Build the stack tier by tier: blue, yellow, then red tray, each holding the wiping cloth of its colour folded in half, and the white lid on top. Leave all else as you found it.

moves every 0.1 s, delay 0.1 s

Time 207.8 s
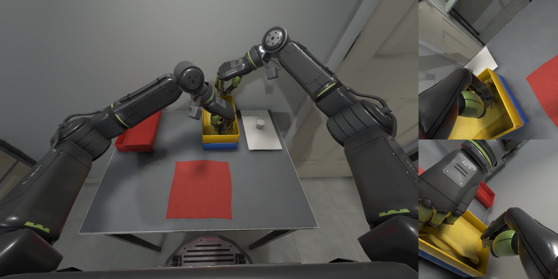C551 R513586376484597517401484497000t515544623i521552626m504549624r488551622l472553609e581561310 L509602344492599507400493497000t514456623i521449626m505449624r487449622l472447610e426571307

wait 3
L499500499
L499501499
hold
L500501498
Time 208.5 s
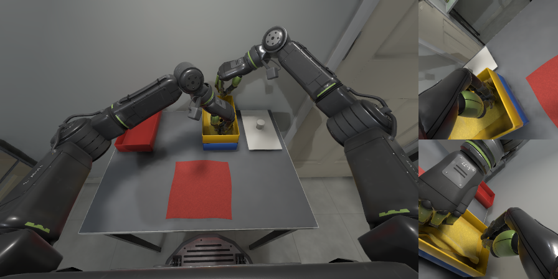C551 R513586376484597517401484497000t515544623i521552626m504549624r488551622l472553609e581561310 L509603344493600507400493497000t514456623i521449626m505449624r487449622l472447610e425571307

L500502498
L499502499
L499502500r500504500l500504500
L499499499
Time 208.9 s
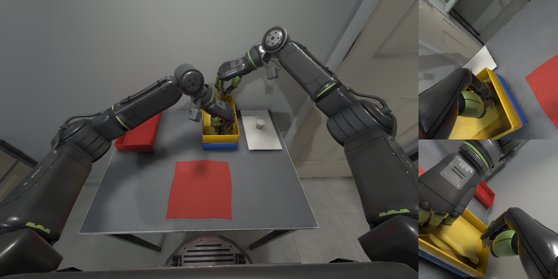C551 R513586376484597517401484497000t515544623i521552626m504549624r488551622l472553609e581561310 L509604344493600507400493497000t514456623i521449626m505449624r487449622l472447610e425572307

hold
hold
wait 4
L499499499
L497500499
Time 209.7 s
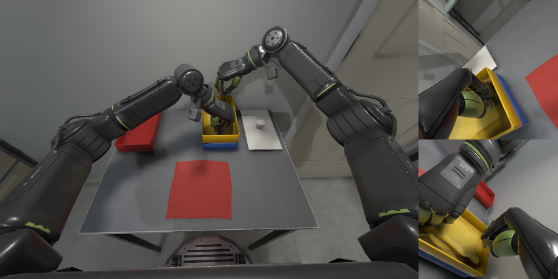C551 R513586376484597517401484497000t515544623i521552626m504549624r488551622l472553609e581561310 L509604344493600507400493497000t514456623i521449626m505449624r487453622l472451610e425572307

L496500499
L496500499
L496500499
L495500499
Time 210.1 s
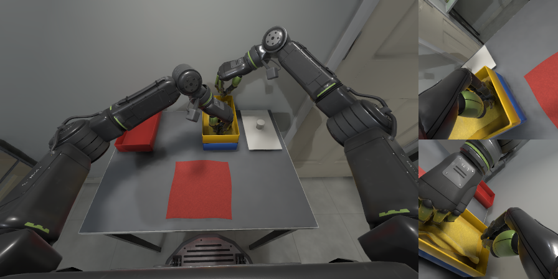C550 R513586376484597517401484497000t515544623i521552626m504549624r488551622l472553609e581561310 L508604344493600507400493497000t514456623i521449626m505449624r487453622l472451610e424572306

L495500499
L495500499
L496500499
hold
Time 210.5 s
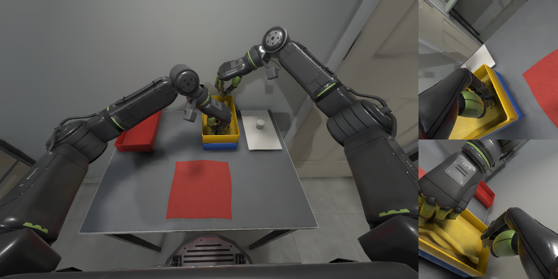C550 R513586376484597517401484497000t515544623i521552626m504549624r488551622l472553609e581561310 L506604344493600507400493497000t514456623i521449626m505449624r487453622l472451610e423572306

hold
L499499500
L499496499500500501500
L500492498500500503500
L501491498500500505500
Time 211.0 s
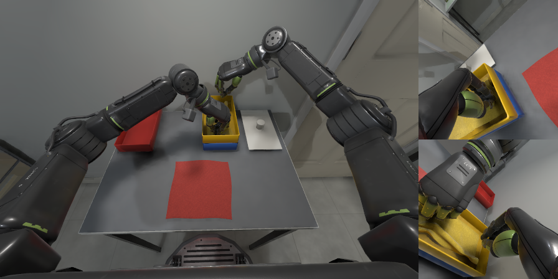C550 R513586376484597517401484497000t515544623i521552626m504549624r488551622l472553609e581561310 L505603344492599507400492497000t514456623i521449626m505449624r487453622l472451610e423572306

L500492499500500507500
L497494499500500509500
L495496498500500509500
L494497498500500509500r500496500l501496500
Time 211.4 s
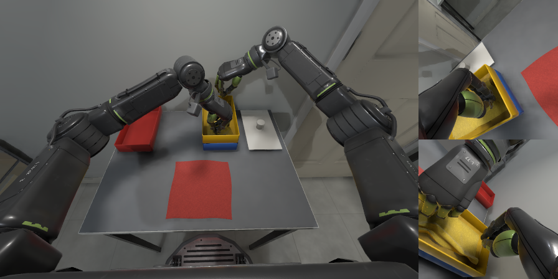C551 R513586376484597517401484497000t515544623i521552626m504549624r488551622l472553609e581561310 L505600343482598506402482497000t514456623i521449626m505449624r487453622l472451610e426567308

L494498498500500509500
L494499498500500510500
L494500498500500509500
L494502499500500509500
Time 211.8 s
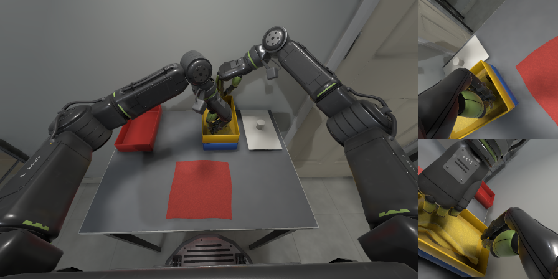C551 R513586376484597517401484497000t515544623i521552626m504549624r488551622l472553609e581561310 L502600343469595506405469497000t514456623i521449626m505449624r487450621l473448610e429564309

L494504499500500508500
L496505499500500505500
L498505499500500503500
hold
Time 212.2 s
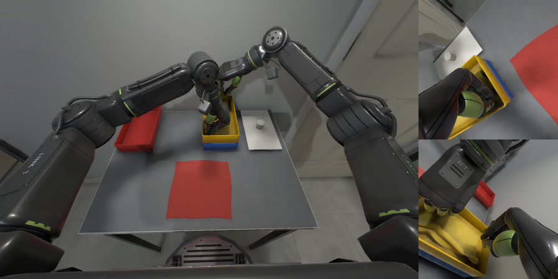C551 R513586376484597517401484497000t515544623i521552626m504549624r488551622l472553609e581561310 L499602343459591506409459497000t514456623i521449626m505449624r487449622l473447610e431562310

hold
hold
L499500499
L499501499
L499502499
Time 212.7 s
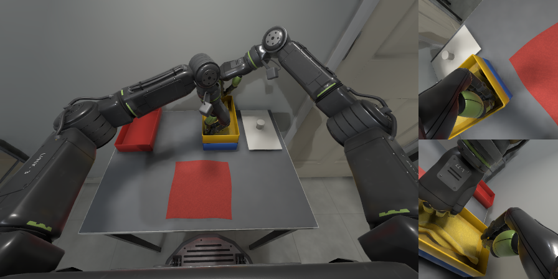C551 R513586376484597517401484497000t515544623i521552626m504549624r488551622l472553609e581561310 L499603343457590506410457497000t514456623i521449626m505449624r487449622l473447610e432562310

L500502499
L500502498
Lr500504500l500504500
L499499499
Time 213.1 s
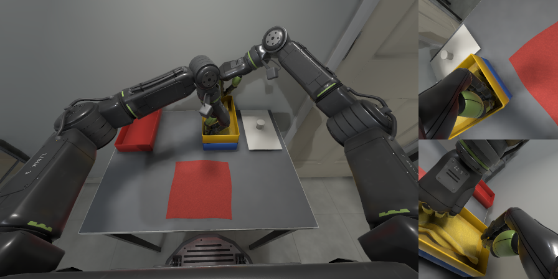C551 R513586376484597517401484497000t515544623i521552626m504549624r488551622l472553609e581561310 L499604343457590506410458497000t514456623i521450626m505449624r487449622l473447610e432563310

hold
hold
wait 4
L501499499
L502500499
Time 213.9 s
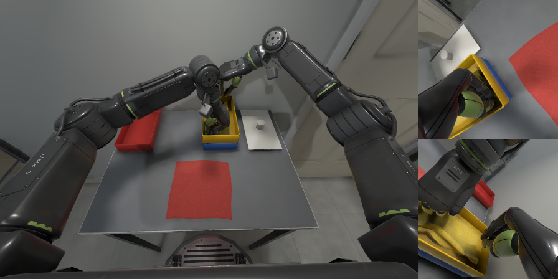C551 R513586376484597517401484497000t515544623i521552626m504549624r488551622l472553609e581561310 L499604343457590506410458497000t514456623i521450626m505449624r487453622l473451610e432563310

L503500499
L503499499
L502499498
L502499498
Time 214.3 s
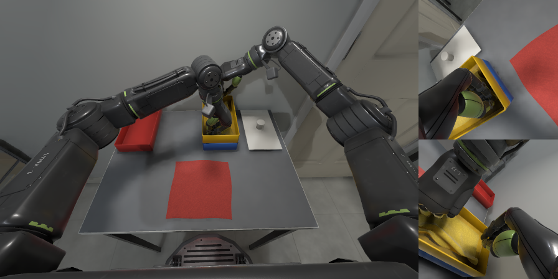C550 R513586376484597517401484497000t515544623i521552626m504549624r488551622l472553609e581561310 L501604343457590506410457497000t514456623i521450626m505449624r487453622l473451610e433563310

L502499499
L502499500
L502499500
L502499500
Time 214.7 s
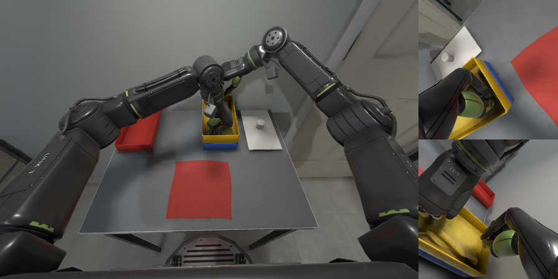C551 R513586376484597517401484497000t515544623i521552626m504549624r488551622l472553609e581561310 L502604343457590506410457497000t514456623i521450626m505449624r487453622l473451610e434563310

L501499499
hold
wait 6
L499496499500501499500
L498491500500501497500
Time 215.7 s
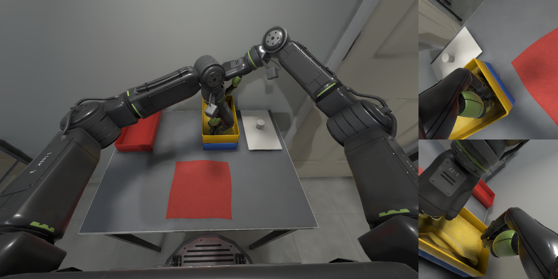C551 R513586376484597517401484497000t515544623i521552626m504549624r488551622l472553609e581561310 L502604343457590506410458497000t514456623i521450626m505449624r487453622l473451610e435562310

L498485500501500495500
L498481501501500494500
L498480503500500492500
L499480505500500491500r500496500l500496500
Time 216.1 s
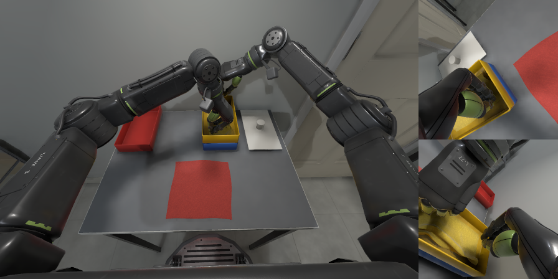C551 R513586376484597517401484497000t515544623i521552626m504549624r488551622l472553609e581561310 L502599343462592507407462497000t514456623i521449626m505449624r487453622l473451610e432561310

L499482506500500491500
L499484507500500492500
L499488506500500494500
L499492504500500496500
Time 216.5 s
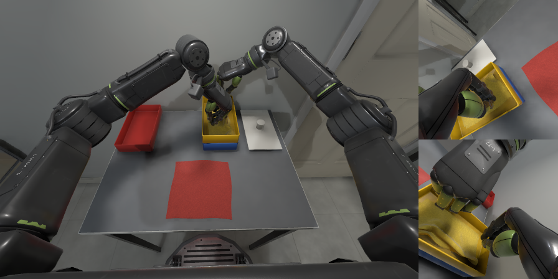C551 R513586376484597517401484497000t515544623i521552626m504549624r488551622l472553609e581561310 L502591346476597507403476498000t514456623i521449626m505449624r487450621l473448610e429561310

hold
hold
L500499499
hold
B500501500
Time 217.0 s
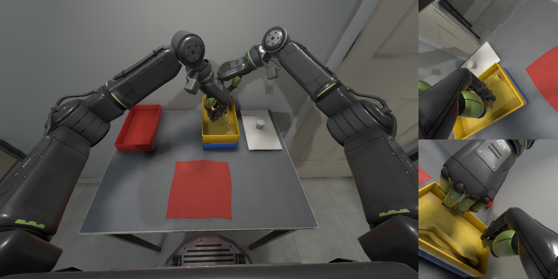C551 R513586376484597517401484497000t515544623i521552626m504549624r488551622l472553609e581561310 L502589347479598506402479498000t514456623i521449626m505449624r487449622l473447610e429561310

B500510500
B500524500
L495499499 B500535500
B500536500
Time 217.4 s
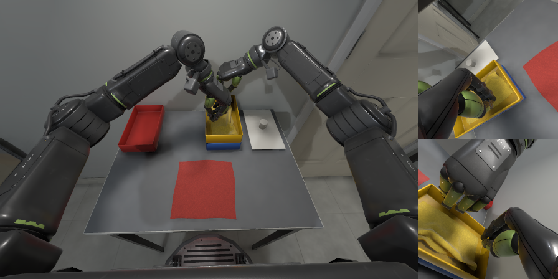C551 R512586376483597517401484497000t515544623i521552626m504549624r488551622l472553609e581561310 L501589347478597506402479498000t514456623i521449626m505449624r487449622l473447610e428561310

B500526500
hold
hold
hold
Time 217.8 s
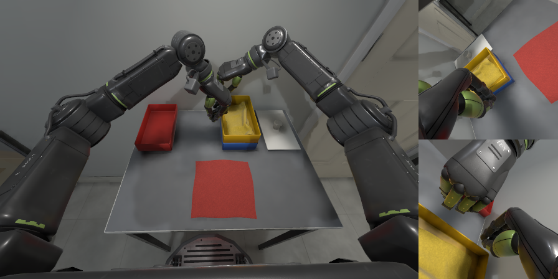C550 R514586376485597517401485497000t515544623i521552626m504549624r488551622l472553609e583561310 L503589348480598506402480498000t514456623i521450626m505449624r487449622l473447610e431561310

hold
hold
hold
hold
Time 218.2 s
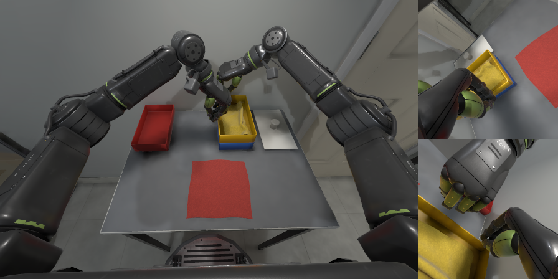C551 R513586376484597517401484497000t515544623i521552626m504549624r488551622l472553609e581561310 L502589348479598506402479498000t514456623i521449626m505449624r487449622l473447610e429561310

hold
hold
hold
R497499498t502513495i499491496m500498499r500501500l500501500 L493499500t503488495i499508496m500502499r500499500l500499500
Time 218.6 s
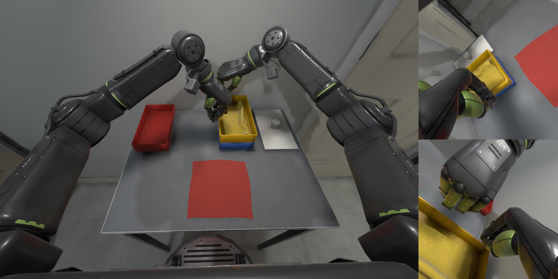C551 R513586376484597517401484497000t515544623i521552626m504549624r488551622l472553609e581561310 L502589347479598506402479498000t514456623i521449626m505449624r487449622l473447610e429561310

R495499497500500499500t501503498i499499499m500504500r500505500l500506500 L486498501500500499500t502497498i500498500m500496500r500494500l499495500
R491499496499500499500t500491500i500505499m500509500r500507499l500511500 L478498503499500498500t501510501i500491500m500493500r501493499l498489500
R488499495499500499500t500484501i500511501m500512501r500511500l499512500 L472499505499500497500t501516502i500487500m500488501r501490500l500490500
R486499494499500498500i500512500m500512501r500508500l500509500 L468500507499499496500m499489501r500491500l500492500
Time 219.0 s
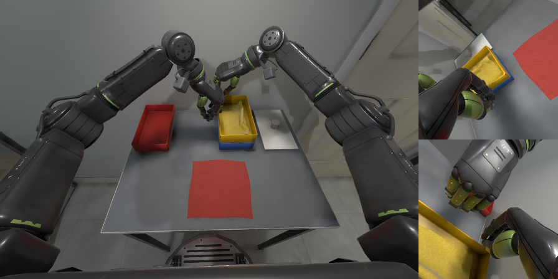C551 R511586375485598516401485497000t515541623i521554625m504554624r488556621l472560609e580561310 L496589349481598506402481498000t515459623i521444626m505444624r488444621l471440610e425561309

R484499493498499498500m500509501r500508501l500506500 L467500507499499497500t500509501r500492501l501494500
R483500493l501503500 L466499507499500497500
R483500493499500499500r500503500 L466499506499500497500r500498500
R482500492499500498500 L466500506499499497500
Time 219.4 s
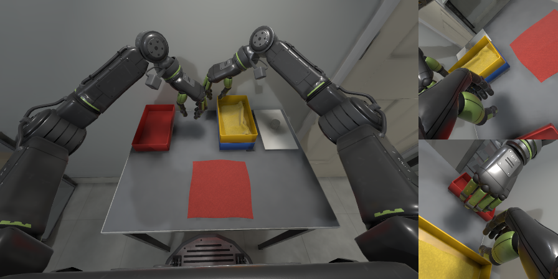C551 R504586373487598514401487497021t515529624i521565625m504565625r488565622l472568609e577560311 L482589352486599504401486497021t515471624i522435626m504435625r488435622l472433610e415564305

R480499491498500498500 L466500506499500497500
R477500491498500498500 L465500506499500497500
R476501492498500498500 L464500505499500497500
R473502493497500498500 L463501504e482498490
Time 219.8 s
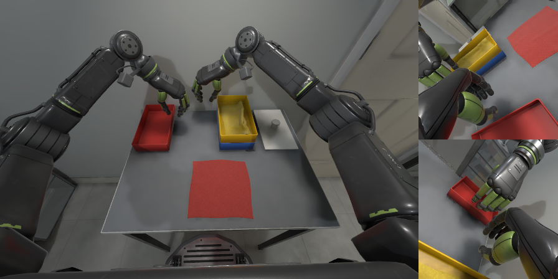C551 R495587369490599511400491497022t515528624i521565625m504565625r488566622l473568609e572560313 L467590355491600503400491497022t515472624i522435626m504435625r488434621l472433610e407565301

R471503493497500498500e475494505 L463501504499500498500
R469504492498500497500 L464502505499500498500
R468505492498500497500 L465504506499500498500
R468507491497500498500 L466506505499500498500
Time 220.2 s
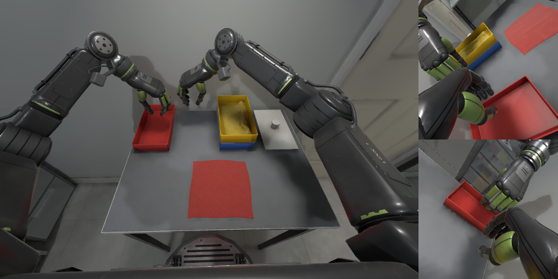C550 R482589366494600507400494497022t515528624i521565625m504565625r488566622l473568609e562558315 L451591357494600501400494497022t515472624i522435626m504435625r488434621l472433610e400565296

R469506491497500498500 L468506505499500498500
R472507491498500498500 L472506504499500498500
R475510492498499498500e474495498 L476507503500500498500
R479516494e477494499 L480512502
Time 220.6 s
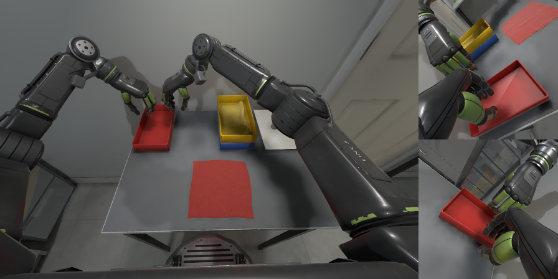C551 R471592363497600503400497498022t515528624i521565625m504565625r488566622l473568609e549557315 L439594359498600500400498497022t515472624i522435626m504435625r488434621l472433610e397565294

R482519496499500499500e479496498 L484516501500499499500
R488518496e484499499 L489516501
R493513498e489501499 L493512500500500499500
R497505499500500500500 L498504500
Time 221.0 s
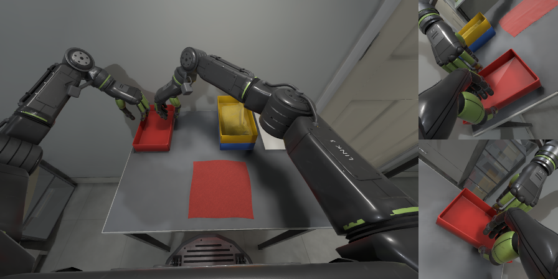C551 R462601361500600500400500497022t515528624i521565625m504565625r488566622l473568609e542557314 L431602360500600500400500497022t515472624i522435626m504435625r488434621l472433610e396568292

R500502498
hold
hold
hold
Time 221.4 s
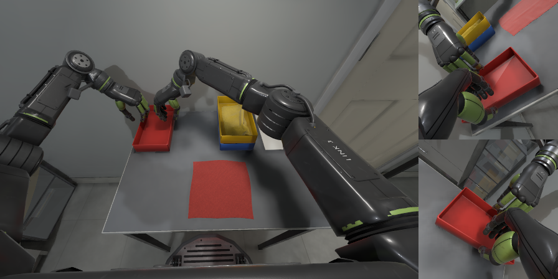C551 R462602361500600500400500497022t515528624i521565625m504565625r488566622l473568609e540556314 L431603361501600500400501497022t515472624i522435626m504435625r488434621l472433610e395569292

hold
hold
R502498499 L502498498
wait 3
R501500498 L501499500
R502502498 L501501500
R502503498 L502502500
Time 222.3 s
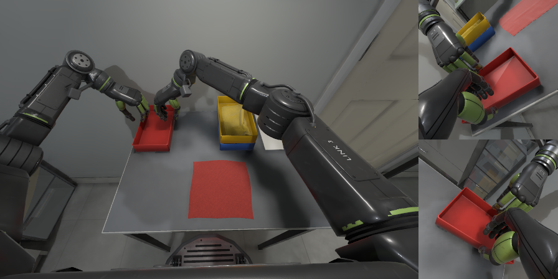C551 R462602361500600500400500497022t515528624i521565625m504565625r488566622l473568609e540556314 L431603361501600500400501497022t515472624i522435626m504435625r488434621l472433610e395569292

R501504499e499499499 L502504499
R501504499e498498500 L501504499
R501504499e498500499 L501504499
R501503499 L501503500
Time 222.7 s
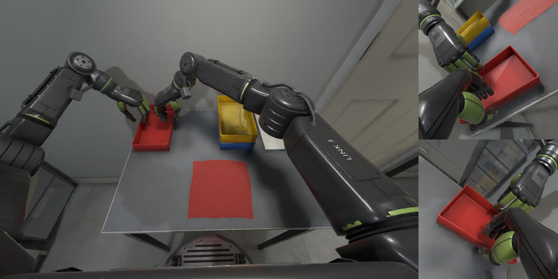C551 R462604361500600500400500497022t515528624i521565625m504565625r488566622l473568609e541556314 L431604361500600500400500497022t515472624i522435626m504435625r488434621l472433610e396569292

R501504499 L501504500
R502505499 L501506500
R501505499 L501505500
R501505499 L501504499
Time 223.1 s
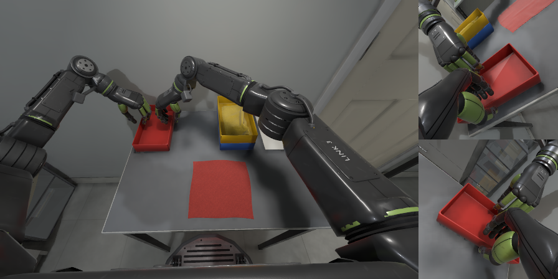C551 R462607361500600500400500497022t515528624i521565625m504565625r488566622l473568609e541557314 L431607361501600500400501497022t515472624i522435626m504435625r488434621l472433610e396570292

R501504499 L501504499
R501504499 L501504499
R500504499 L501504499
R500503499 L501502499
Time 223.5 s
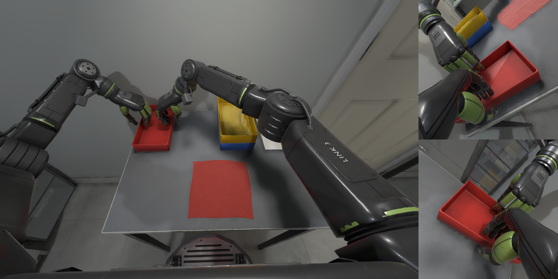C551 R462609362500600500400500497022t515528624i521565625m504565625r488566622l473568609e540559313 L431609361500600500400500497022t515472624i522435626m504435625r488434621l472433610e396571292

R501501498 L501501499
hold
R502499499
R501499499
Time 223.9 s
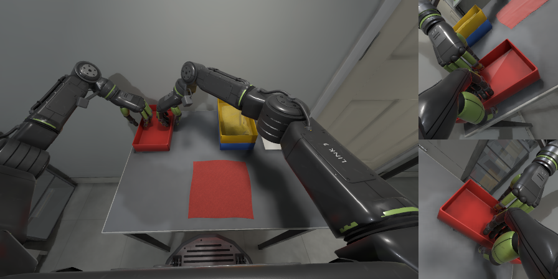C551 R462610362500600500400500497022t515528624i521565625m504565625r488566622l473568609e540559313 L431611361500600500400500497022t515472624i522435626m504435625r488434621l472433610e397572291

Rt500503500i500496500m500496500r500496500l500496500 L501498499t500496500i499504500m500503500r500503500l500505500
Rt500505500i500495500m500495500r500495500l500495500 Lt500494500i499506500m500504500r500504500l500506500
Ri500495500m500495500r500495500l500495500 Li500506500m500504500r500504500l500506500
Rt500504500i500495500m500494500r500495500l500494500 Lt500495500i500506500m500505500r500505500l500506500
